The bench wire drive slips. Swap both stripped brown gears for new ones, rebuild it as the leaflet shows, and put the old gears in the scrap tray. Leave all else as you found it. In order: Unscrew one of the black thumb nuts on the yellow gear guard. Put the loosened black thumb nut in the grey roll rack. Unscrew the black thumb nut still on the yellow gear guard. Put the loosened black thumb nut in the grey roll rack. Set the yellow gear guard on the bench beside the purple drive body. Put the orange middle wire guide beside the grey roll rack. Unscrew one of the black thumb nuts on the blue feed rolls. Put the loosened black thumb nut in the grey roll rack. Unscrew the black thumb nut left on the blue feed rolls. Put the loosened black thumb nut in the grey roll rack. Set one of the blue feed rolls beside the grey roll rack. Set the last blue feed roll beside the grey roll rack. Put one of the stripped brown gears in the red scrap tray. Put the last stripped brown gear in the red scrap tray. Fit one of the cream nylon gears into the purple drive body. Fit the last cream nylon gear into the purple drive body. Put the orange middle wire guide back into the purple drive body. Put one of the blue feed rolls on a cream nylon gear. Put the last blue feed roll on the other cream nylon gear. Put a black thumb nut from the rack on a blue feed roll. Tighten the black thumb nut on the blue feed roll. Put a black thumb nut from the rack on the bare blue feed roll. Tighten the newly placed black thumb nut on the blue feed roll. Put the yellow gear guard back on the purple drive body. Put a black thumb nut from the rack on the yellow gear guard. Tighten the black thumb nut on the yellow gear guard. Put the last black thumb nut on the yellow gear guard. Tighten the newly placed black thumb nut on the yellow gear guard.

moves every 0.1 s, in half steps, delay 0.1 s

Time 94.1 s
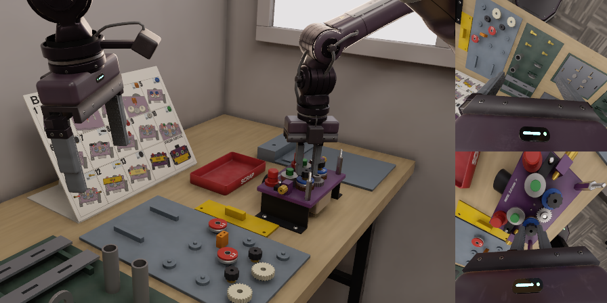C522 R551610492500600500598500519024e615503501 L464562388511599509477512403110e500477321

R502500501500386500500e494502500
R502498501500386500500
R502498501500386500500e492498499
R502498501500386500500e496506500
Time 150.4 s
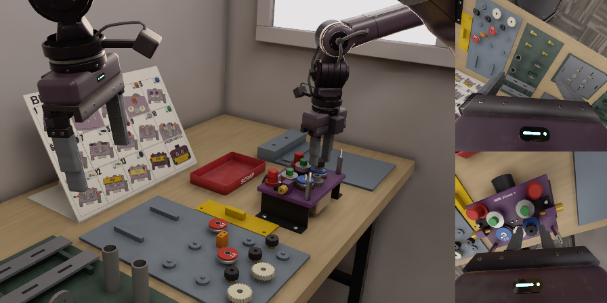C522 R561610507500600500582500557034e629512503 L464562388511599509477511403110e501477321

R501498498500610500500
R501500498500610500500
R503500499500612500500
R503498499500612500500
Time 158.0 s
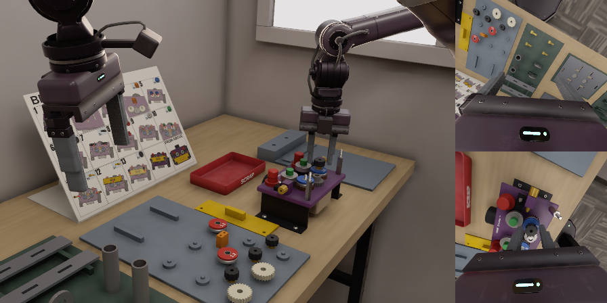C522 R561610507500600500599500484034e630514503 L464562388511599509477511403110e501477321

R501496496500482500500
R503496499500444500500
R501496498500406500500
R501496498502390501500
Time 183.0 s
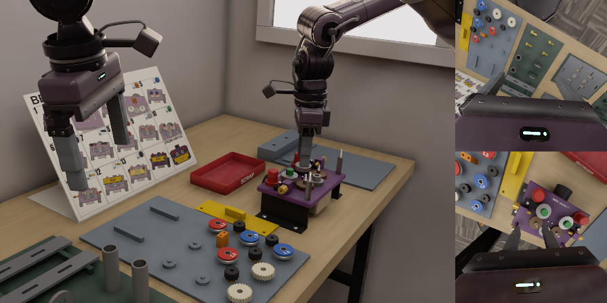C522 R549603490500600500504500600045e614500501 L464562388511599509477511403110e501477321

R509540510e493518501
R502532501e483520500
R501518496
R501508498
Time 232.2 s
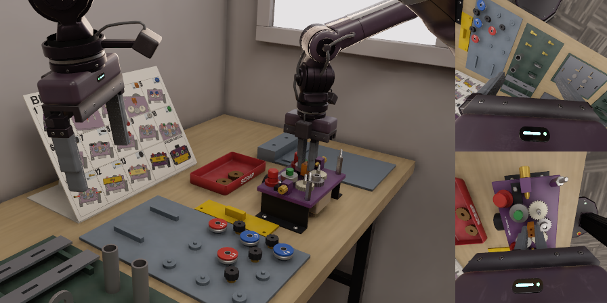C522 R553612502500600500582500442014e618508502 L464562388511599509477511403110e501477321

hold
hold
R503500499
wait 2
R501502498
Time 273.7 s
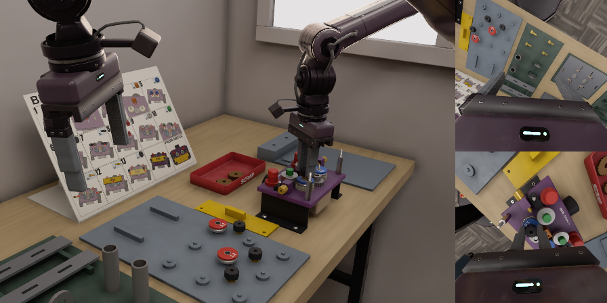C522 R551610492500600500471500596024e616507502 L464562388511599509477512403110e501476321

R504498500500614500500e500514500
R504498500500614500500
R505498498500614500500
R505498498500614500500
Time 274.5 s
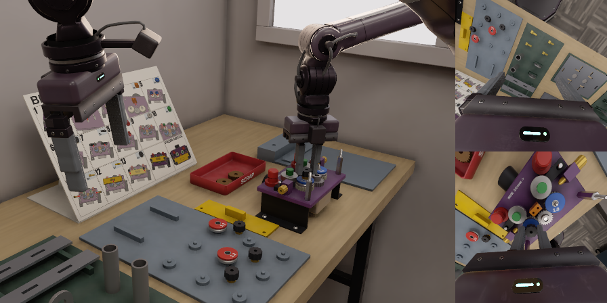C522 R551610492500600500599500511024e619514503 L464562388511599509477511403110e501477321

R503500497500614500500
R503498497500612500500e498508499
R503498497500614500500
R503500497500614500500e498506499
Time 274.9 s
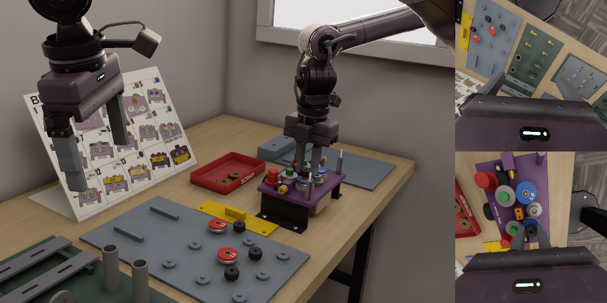C522 R551610492500600500572500430024e620517503 L464562388511599509477511403110e501477321

R503498497500614500500e492500499
R503498497500612500500
R503500497500612500500e498506499
R503500499499614502500e494496500
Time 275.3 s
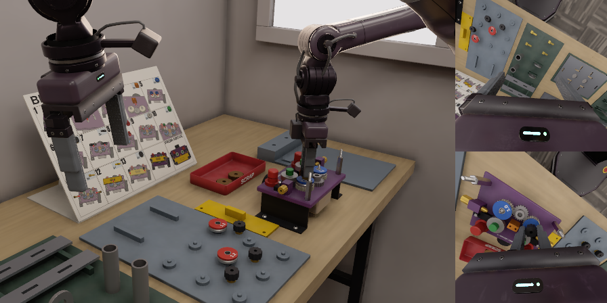C522 R551610492500600500492500400024e620518503 L464562388511599509477511403110e501477321

R503500499499614502500
R503500499500606500500e498506499
R503500499500566500500
hold
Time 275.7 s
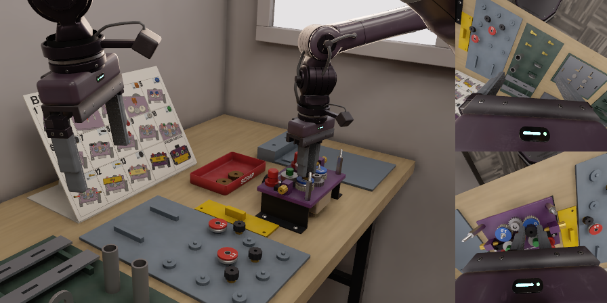C522 R551611492500600500420500440024e620518503 L464562388511599509477512403110e501477321

hold
hold
R503500499500498500515
R504500501500496500510
R504500501500492500500
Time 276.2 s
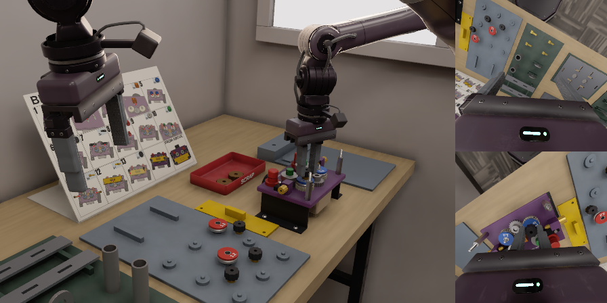C522 R551611492500600500415500448024e620518503 L464562388511599509477511403110e501477321

R504500501500482500500
R504500501500446500500
R503498499500408500500
R501498498500392500500e487484499
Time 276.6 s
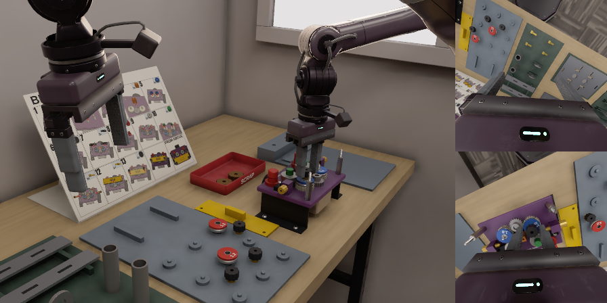C522 R551611492500600500428500431034e620518503 L464562388511599509477511403110e501477321

R499496497500388500500
R499496497500388500500
R501498498500388500500e490488498
R503500499500390500500
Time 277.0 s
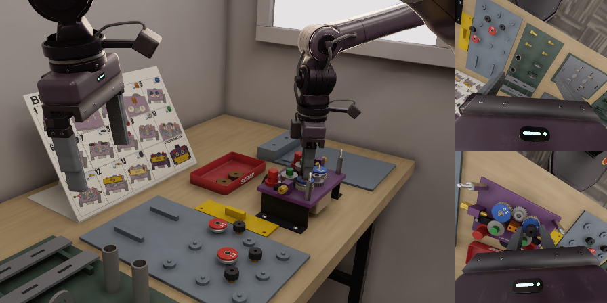C522 R551611492500600500504500400034e619515503 L464562388511599509477511403110e501477321

R501498498500390500500e487486499
R501496498500388500500
R502498501500388500500e488484497
R500498500499388502500
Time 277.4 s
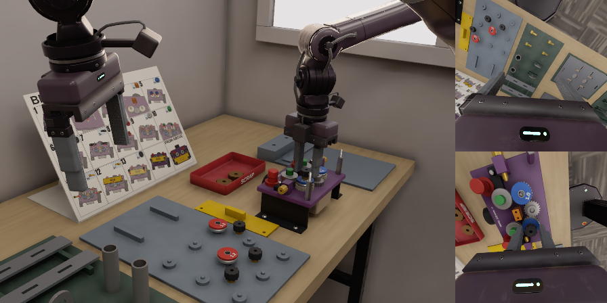C522 R551610492501600500579500438034e618512502 L464562388511599509477511403110e501477321

R501496498500388500500e488482497
R503498497500390500500
R503498497500390500500
R503498499500390500500e486482497
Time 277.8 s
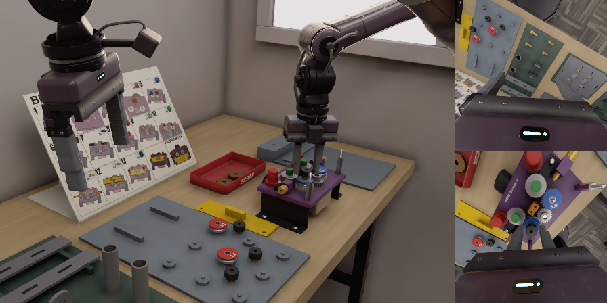C522 R551610492500600500598500519034e616508502 L464562388511599509477511403110e501477321

R502498501500390500500
R502500501499390502500
R503502499499388502500
R503498499500388500500e494494498
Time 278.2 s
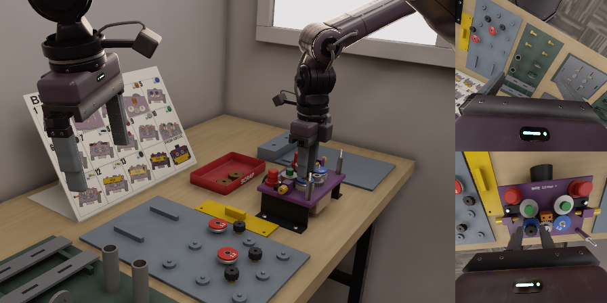C522 R551610492500600500550500587034e615504502 L464562388511599509477511403110e501477321

R503496499500390500500e494502498
R503500499500390500500e494506500
R503500499500388500500
R503500499500388500500e494502500
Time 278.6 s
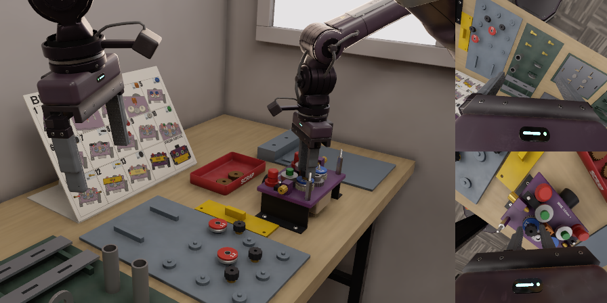C522 R551610492500600500467500594034e615504501 L464562388511599509477511403110e501477321

R501500498500390500500
R503498499500390500500
R503496499500396500500
R501498498499436502500
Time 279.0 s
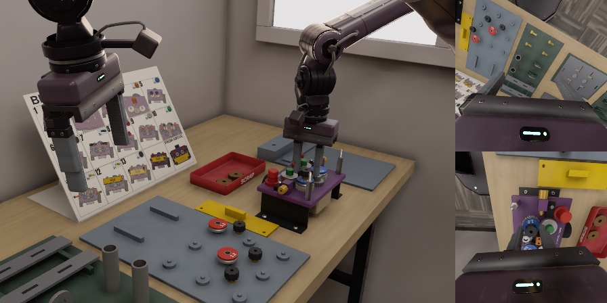C522 R551611492500600500407500536034e614502501 L464562388511599509477511403110e501477321

hold
R503498499500498500500
hold
R503498499500500500486
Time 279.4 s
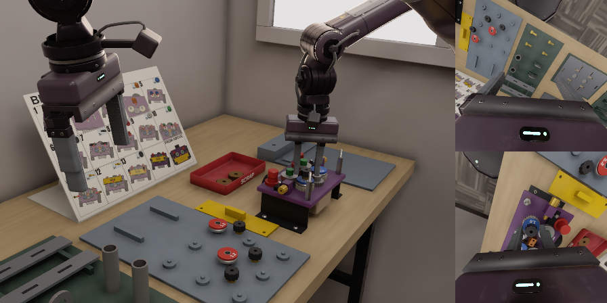C522 R551610492500600500400500508034e614501501 L464562388511599509477511403110e501477321

R503500499500502500500
R503500499500504500500
R503498499500508500500
R503498499500518500500
R503498499500556500500
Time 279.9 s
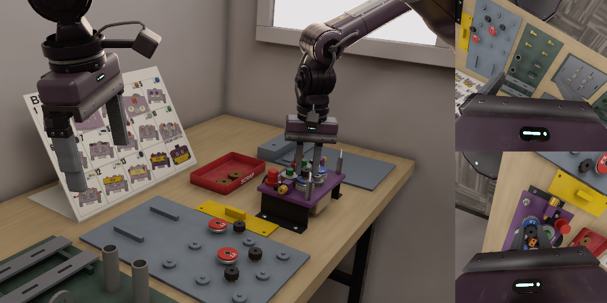C522 R551611492500600500401500511025e614501501 L464562388511599509477511403110e501477321

R503498497500594500500
R503498497500608500500
R503498499500610500500e497516501
R503500499500610500500
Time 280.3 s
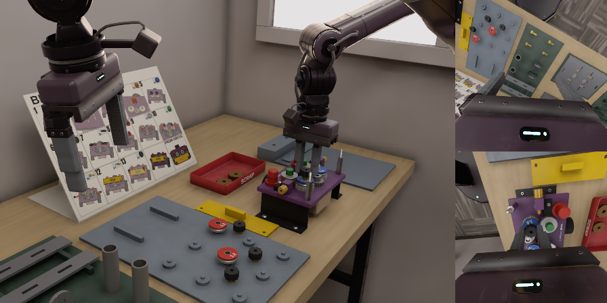C522 R551611492500600500425500566025e616505502 L464562388511599509477511403110e501477321

R503500497500612500500
R503500497500612500500
R503500497500610500500
R503500497500610500500e498514499
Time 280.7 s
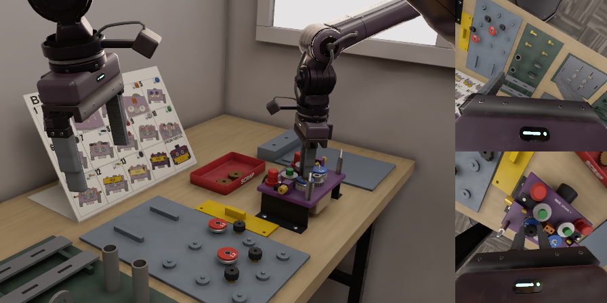C522 R551611492500600500502500600024e617509502 L464562388511599509477511403110e501477321

R503500497500612500500
R503500497500612500500
R503500497500610500500
R503500497500610500500e494510500
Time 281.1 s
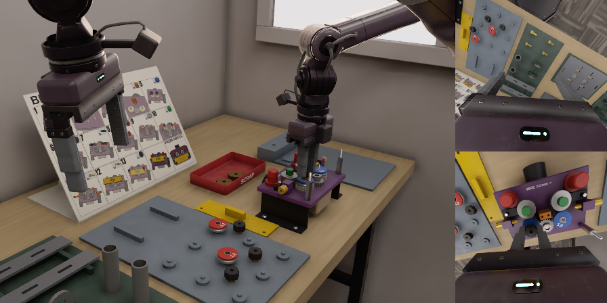C522 R551611492500600500577500564024e619512503 L464562388511599509477511403110e501477321

R503500497500610500500
R503500497500610500500
R503500497500612500500
R501500496498612499500
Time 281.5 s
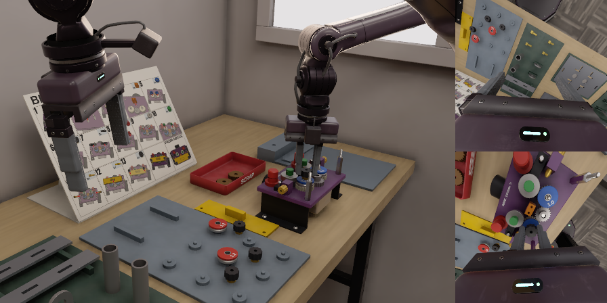C522 R551611492500600500599500484024e619515503 L464562388511599509477511403110e501477321

R501500496498610499500e492508499
R503500497500610500500
R503500497500612500500e492504499
R501500496500612500500e492498499
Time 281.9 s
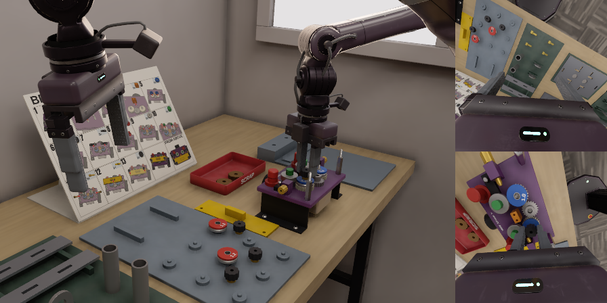C522 R551611492500600500552500415024e620518503 L464562388511599509477511403110e501477321

R501500496500610500500
R501500496500610500500e492504499
R503500497500612500500e494496500
R503500497500612500500
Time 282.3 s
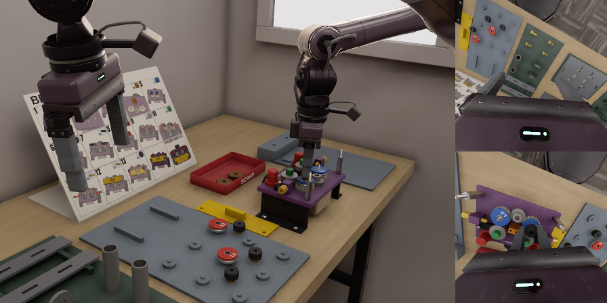C522 R551611492500600500469500405024e620518503 L464562388511599509477511403110e501477321

R503500497500604500500
R503500497500564500500
hold
R503500497500502500500
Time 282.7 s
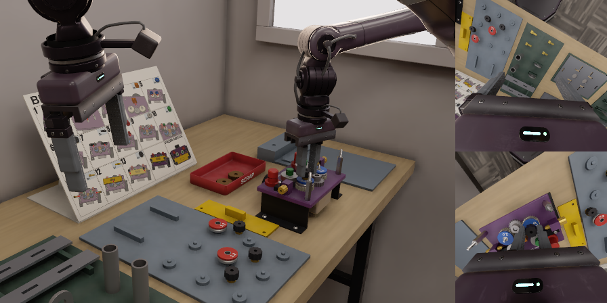C522 R551611492500600500415500447024e620519503 L464562388511599509477511403110e501477321

hold
R503500497500500500514
R503500497500498500510
R503498497500494500500
R503498499500490500500
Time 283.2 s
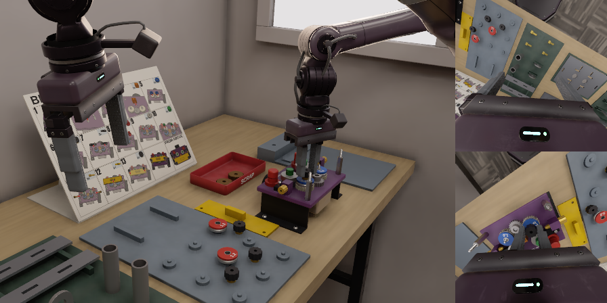C522 R551611492500600500415500448024e621520503 L464562388511599509477511403110e501477321

R503498499500480500500e494492500
R500498500500444500500
R498498499500408500500
R501500498500392500500e487488499
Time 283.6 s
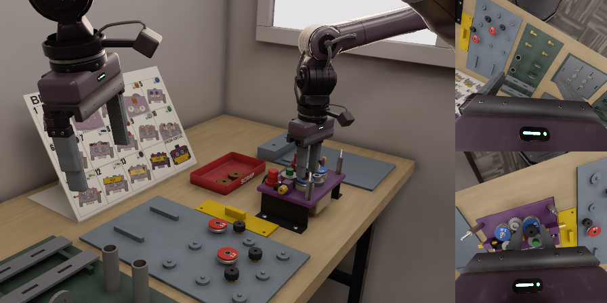C522 R551611492500600500435500424034e620518503 L464562388511599509477511403110e501477321

R502500501500390500500
R502498501500390500500
R503498499500390500500e490482498
R503498497500388500500
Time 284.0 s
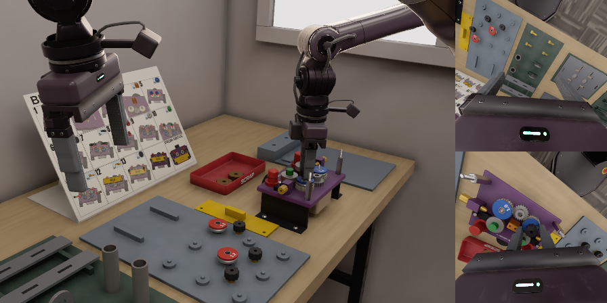C522 R551611492500600500515500401034e619516503 L464562388511599509477511403110e501477321

R501498498500388500500
R501498498500390500500
R501498498500390500500e491484501
R503498499499388502500
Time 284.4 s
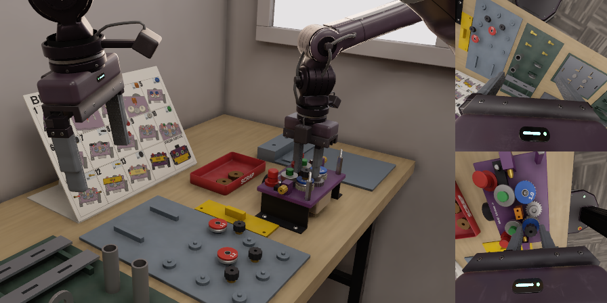C522 R551611492501600500590499456034e617511502 L464562388511599509477511403110e501477321

R503498499499388502500
R503498499500390500500e488482497
R503498499502390501500
R503500499502388501500
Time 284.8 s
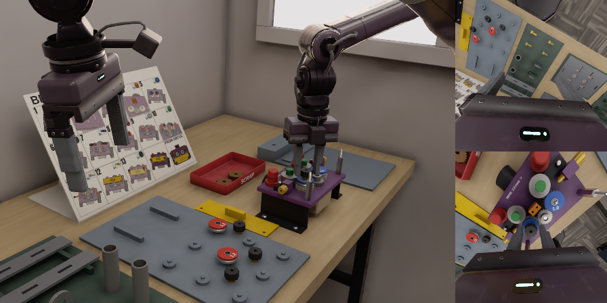C522 R551611492500600500596500529034e617509502 L464562388511599509477511403110e501477321

R503500499500388500500e483484495
R503500499500390500500
R500498500500390500500
R503500499500388500500e494496498
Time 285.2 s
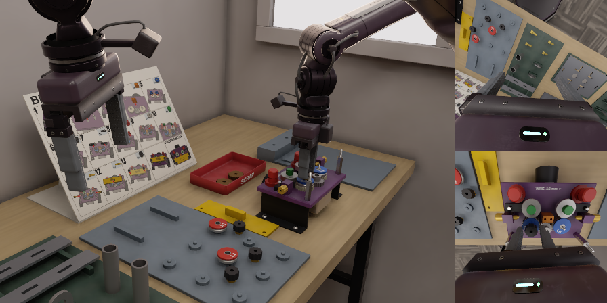C522 R551611492500600500540500592034e615505502 L464562388511599509477511403110e501477321

R500498500499388502500
R503498499500390500500e496508500
R503496499500390500500
R504500500500390500500e492506499
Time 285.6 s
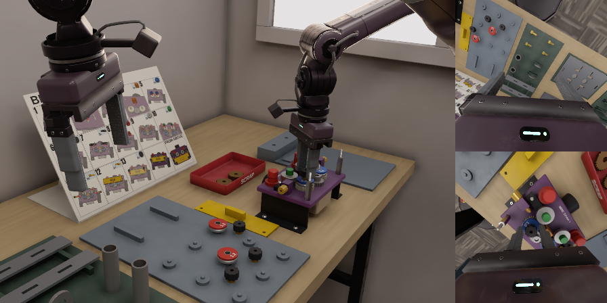C522 R551611492500600500456500590034e615504501 L464562388511599509477511403110e501477321

R500498500500388500500
R503498499500388500500
R501498498500396500500
R501498496500438500500
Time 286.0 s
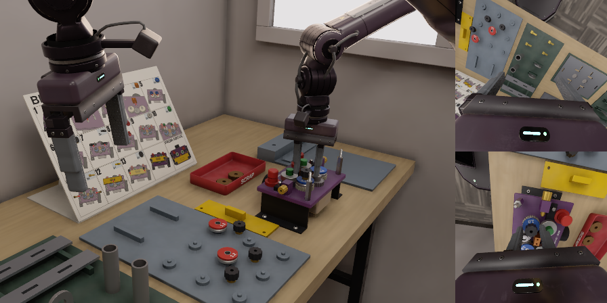C522 R551611492500600500401500517034e614502501 L464562388511599509477511403110e501477321

R503498499500480500500
hold
hold
R503500499500502500486
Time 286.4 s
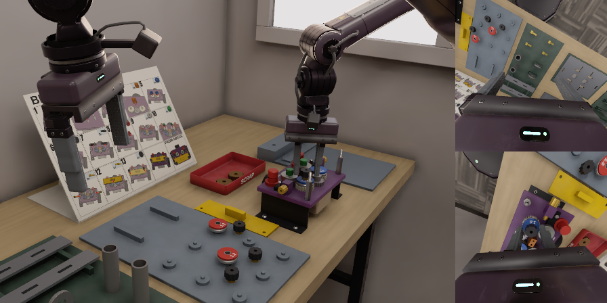C522 R551611492500600500400500508034e614502501 L464562388511599509477511403110e501477321

R503500499500504500500
R503498499500508500500
R501498498500520500500
R503498499500556500500
